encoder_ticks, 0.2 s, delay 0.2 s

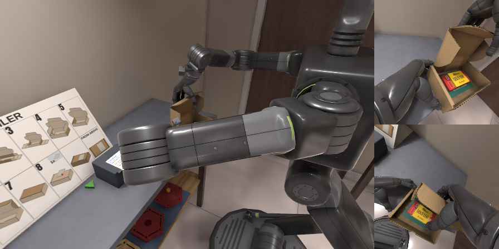R joints 80 24 -73 102 60 -99 75, 469 -47 953, -28 2 -96, 96 -7 -28, 82, tips 15 -2 124, 21 95 125, 4 95 125, -12 96 122, -28 96 106. L joints 88 42 -127 99 72 12 73, 452 39 839, -24 -78 -57, -96 30 0, 96, tips -4 7 121, 22 -120 118, 4 -112 122, -13 -110 121, -31 -125 83. Torso joints 284. Base. Camera 97 631 1364, 40 -74 -55, -88 -48 1
2959,2322,1216,3208,2730,925,2903,82,15,-2,124,21,95,125,4,95,125,-12,96,122,-28,96,106,3053,2522,599,3180,2863,2181,2877,96,-4,7,121,22,-120,118,4,-112,122,-13,-110,121,-31,-125,83,284,0,0,2048

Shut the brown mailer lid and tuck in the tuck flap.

2959,2322,1216,3208,2730,925,2903,82,15,-2,124,21,95,125,4,96,125,-12,96,122,-28,96,106,3094,2526,544,3178,2826,2219,2931,96,13,30,113,21,-124,112,4,-122,114,-12,-123,111,-29,-120,89,284,0,0,2048
